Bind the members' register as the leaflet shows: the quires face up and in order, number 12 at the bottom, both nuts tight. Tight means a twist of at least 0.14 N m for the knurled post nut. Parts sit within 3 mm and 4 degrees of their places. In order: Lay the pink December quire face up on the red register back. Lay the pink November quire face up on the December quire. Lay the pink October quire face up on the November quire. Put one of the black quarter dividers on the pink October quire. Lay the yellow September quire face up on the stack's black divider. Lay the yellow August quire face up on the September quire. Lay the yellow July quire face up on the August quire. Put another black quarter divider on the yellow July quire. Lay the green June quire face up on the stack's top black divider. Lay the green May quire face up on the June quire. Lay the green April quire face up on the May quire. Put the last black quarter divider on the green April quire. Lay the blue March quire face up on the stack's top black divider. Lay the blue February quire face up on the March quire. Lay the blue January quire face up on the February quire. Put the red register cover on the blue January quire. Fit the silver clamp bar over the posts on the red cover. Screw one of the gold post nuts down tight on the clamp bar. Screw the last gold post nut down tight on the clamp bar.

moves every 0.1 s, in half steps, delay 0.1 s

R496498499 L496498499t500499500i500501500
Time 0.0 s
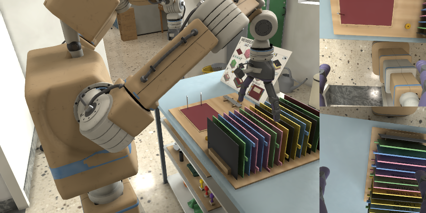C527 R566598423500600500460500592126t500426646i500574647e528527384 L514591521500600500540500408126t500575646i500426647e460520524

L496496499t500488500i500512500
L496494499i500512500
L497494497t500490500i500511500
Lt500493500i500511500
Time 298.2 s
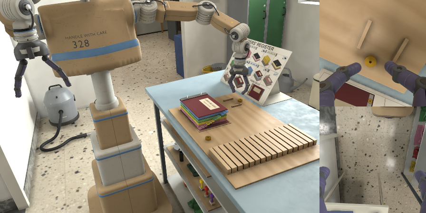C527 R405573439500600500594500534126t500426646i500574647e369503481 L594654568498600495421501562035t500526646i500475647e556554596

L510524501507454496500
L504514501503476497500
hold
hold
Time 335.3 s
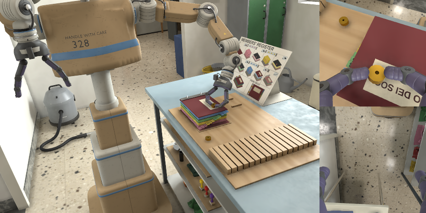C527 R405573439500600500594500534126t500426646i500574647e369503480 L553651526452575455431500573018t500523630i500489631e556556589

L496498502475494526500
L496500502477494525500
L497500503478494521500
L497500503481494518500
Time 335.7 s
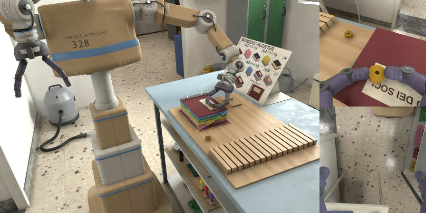C527 R405573439500600500594500534126t500426646i500574647e369503480 L553651526442557442429499570018t500523630i500489631e554564590

L496498502485496513500
L496498502
hold
hold
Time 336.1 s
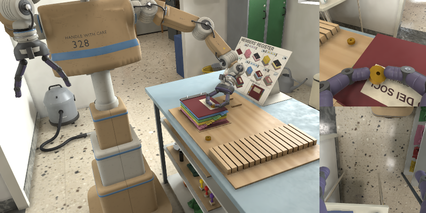C527 R405573439500600500594500534126t500426646i500574647e369503480 L553650526439547436427500569017t500523630i500490630e551572590

Lt500493497i500509496
L496498502t500497499i500504499
Lt500501500i500499500
Lt500503500i500497500
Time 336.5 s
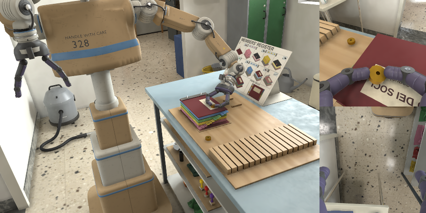C527 R405573439500600500594500534126t500426646i500574647e369503480 L553650526440547436427500569018t500523630i500489631e551572590

Lt500505500i500495499
Lt500512501i500481499
Lt500513504i500481500
Lt500505500i500486500
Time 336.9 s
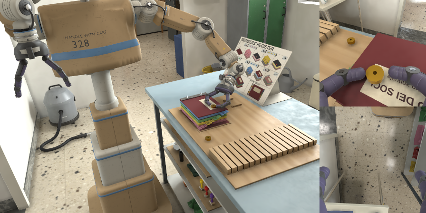C527 R405573439500600500594500534126t500426646i500574647e369503480 L553651526440548436427500569038t500532631i500478630e551572590

Lt500497498i500495500
hold
hold
hold
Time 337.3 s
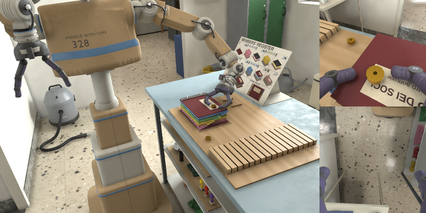C527 R405573439500600500594500534126t500426646i500574647e369503480 L553651526440548436427500569046t500532630i500469630e551572590

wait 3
L494494500505502494500t500496500i500505500
L494494500512502487500
L496496502518504481500t500496500
L496496502522504479500t500497499i500502499
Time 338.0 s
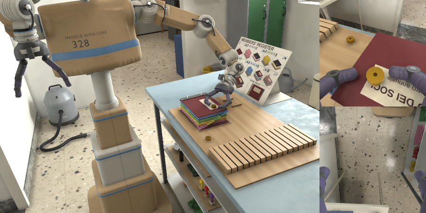C527 R405573439500600500594500534126t500426646i500574647e369503480 L553651526441553438428500569040t500529630i500472630e552568591

L496496502525504477500t500501500i500500501
L496496504527506474500t500499499i500504499e512450487
L496496504526508472500t500496499i500507498
L496496502526506472500t500499500i500499500
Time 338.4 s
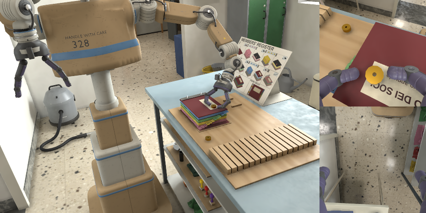C527 R405573439500600500594500534126t500426646i500574647e369503480 L553651526450571451430500571037t500528630i500474630e555558590

L494496503526506472500i500497501
L496496502527506471500
L496496502527506471500t500501501
L497498500526504472500
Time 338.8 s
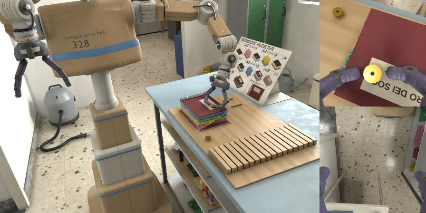C527 R405573439500600500594500534126t500426646i500574647e370503481 L553652527464588467433500574035t500526630i500475630e556552588

L497498500526504472500
L497498500525504471500
L496498499523504472500e495492444
L496498499520504475500
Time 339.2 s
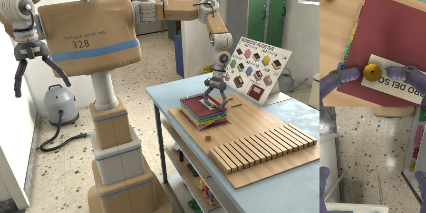C527 R405573439500600500594500534126t500426646i500574647e370503481 L553652528483597485435500576036t500527630i500474630e556550581

L497498500518504478500
L496498502515502481500
hold
hold
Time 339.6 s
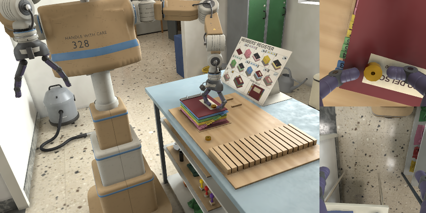C527 R405573439500600500594500534126t500426646i500574647e370503481 L554653528498600498437500578036t500527630i500474630e555549572

L499496501501500499500
hold
hold
L496500502
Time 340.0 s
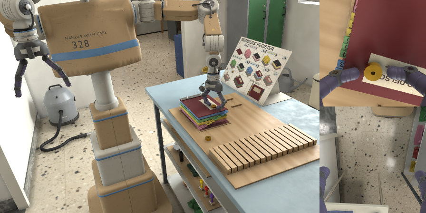C527 R405573439500600500594500534126t500426646i500574647e370503481 L554653528500600500437500578036t500527630i500474630e555549571

L496502502
L496502502
hold
hold
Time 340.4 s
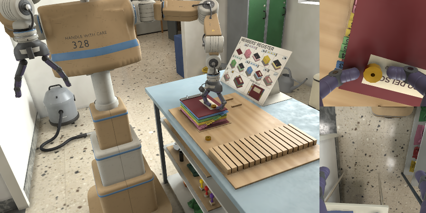C527 R405573439500600500594500534126t500426646i500574647e370503481 L554653528500600500437500578036t500527630i500474630e555549570

hold
Lt500494500i500505500
hold
Li500505500
Lt500498500i500505500
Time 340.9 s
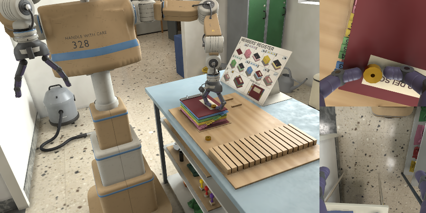C527 R405573439500600500594500534126t500426646i500574647e370503481 L554654528500600500437500578027t500522630i500478630e555550570

Lt500498500i500505500
Lt500498500i500505500
Lt500497500i500501500
Lt500499499i500503499
Lt500497497i500507496
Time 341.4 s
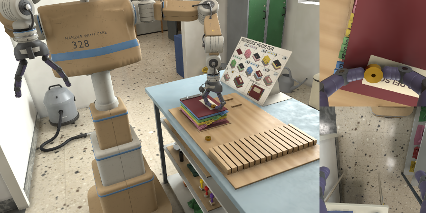C527 R405573439500600500594500534126t500426646i500574647e370503481 L554654528500600500437500578021t500520631i500482631e555549570

Lt500495496i500510494
Lt500495497i500509495
Lt500494498i500510496
hold
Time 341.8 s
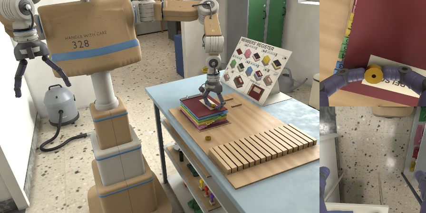C527 R405573439500600500594500534126t500426646i500574647e370503481 L554654528500600500437500578019t500519629i500484629e555550570

hold
hold
L497482503
L495468509500498500500
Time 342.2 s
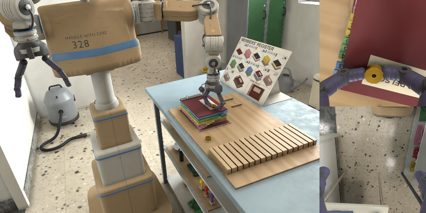C527 R405573439500600500594500534126t500426646i500574647e370503481 L553653528500600500437500578019t500519630i500484630e555550570

L492462529500492500500
L489460553500484500500
L484466578500474500500
L482474595500468500500
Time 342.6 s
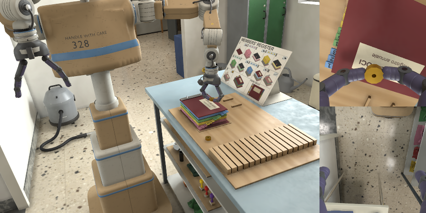C527 R405573439500600500594500534126t500426646i500574647e370503481 L552646535500600500431501572019t500519630i500484630e556547578

L479486601501466501500
L478494605501464501500
L479502598501466501500
L482506590500470500500
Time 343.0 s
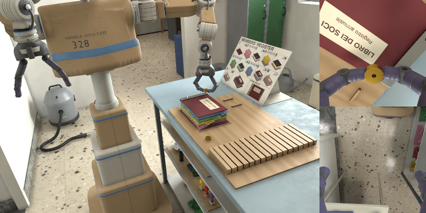C527 R405573439500600500594500534126t500426646i500574647e370503481 L548644556500600500415500553019t500519630i500484630e556546599

L485508571500478500500
L488506551501484501500
L492502529501490501500
hold
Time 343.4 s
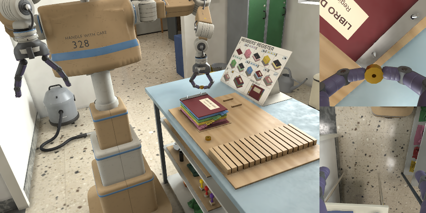C527 R405573439500600500594500534126t500426646i500574647e370503481 L546646570500600500408500539019t500519630i500484630e552546613

hold
hold
L494500489
L489502479
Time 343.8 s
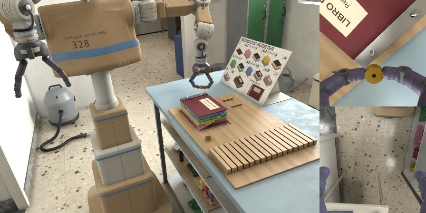C527 R405573439500600500594500534126t500426646i500574647e370503481 L546646570500600500408500538019t500519630i500484630e552546615

L489506476
L491506480
L493504490
L494502497
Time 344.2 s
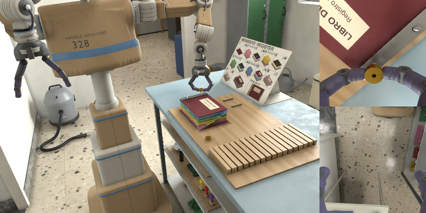C527 R405573439500600500594500534126t500426646i500574647e370503481 L544648565500600500408500538019t500519630i500484630e554547609

L497504500
L499506501
L499508501
L499508501
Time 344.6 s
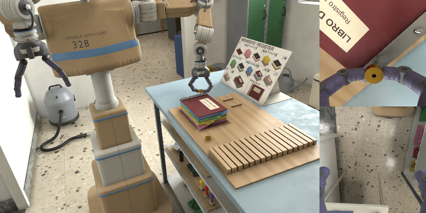C527 R405573439500600500594500534126t500426646i500574647e370503481 L544650565500600500408500538019t500519630i500484630e554547607

L496506502
L496504502
hold
L497498500
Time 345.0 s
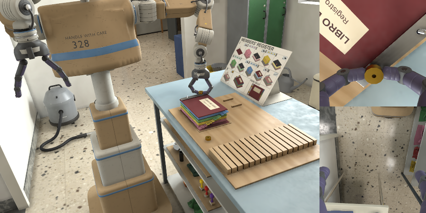C527 R405573439500600500594500534126t500426646i500574647e370503481 L544652565500600500408500538019t500519630i500484630e554548606

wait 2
L497498500500522500500t500491496i500513494
L497498500499550499500t500491495i500513493
L497498500499582499500t500490495i500514493
L497498500500606500500
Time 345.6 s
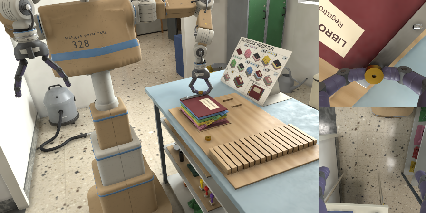C527 R405573439500600500594500534126t500426646i500574647e370503481 L544652565500600500415500553018t500519629i500484630e554548606

L497498500501618499500
L497498500500620500500
L497498500500618500500
L497498500499618499500
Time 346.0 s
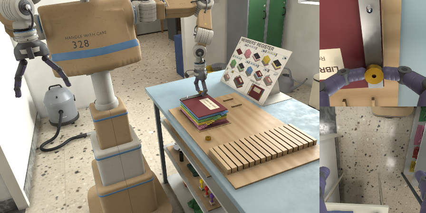C527 R405573439500600500594500534126t500426646i500574647e370503481 L544652565500600500481500598018t500519629i500485630e554548606

L497498500499620499500
L497498500500622500500
L497498500501618499500
L497498500501622499500
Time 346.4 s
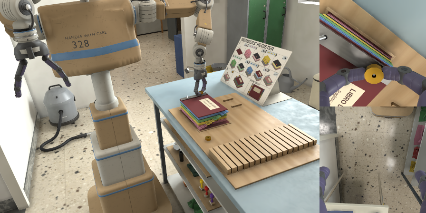C527 R405573439500600500594500534126t500426646i500574647e370503481 L543652565500600500563500578018t500519629i500485630e554548606

L497498500500622500500
L497498500500620500500
L497498500499618499500
L497498500499618499500
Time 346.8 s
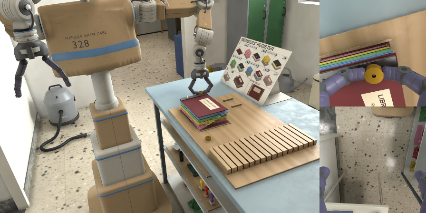C527 R405573439500600500594500534126t500426646i500574647e370503481 L543652566500600500600500501018t500519629i500484630e554548606

L497498500500622500500
L497498500500622500500
L497498500500620500500
L497498500500618500500
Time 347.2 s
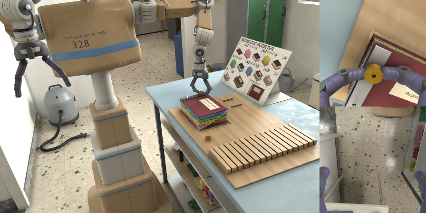C527 R405573439500600500594500534126t500426646i500574647e370503481 L544652566500600500564500423018t500519629i500484630e554548607

L497498500500620500500
L497498500499620499500
L497498500499622499500
L497498500500620500500
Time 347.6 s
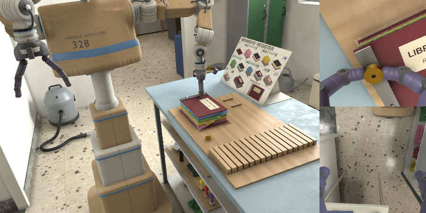C527 R405573439500600500594500534126t500426646i500574647e370503481 L544652566500600500473500404018t500519629i500484630e554547607

L497498500500620500500
L499498499500618500500
L497498500499604499500
L497498500499582499500
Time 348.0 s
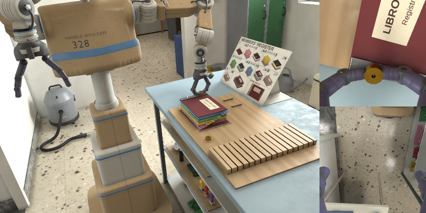C527 R405573439500600500594500534126t500426646i500574647e370503481 L544652565500600500414500449018t500519629i500484630e554548607

L497498500500548500500
hold
hold
hold
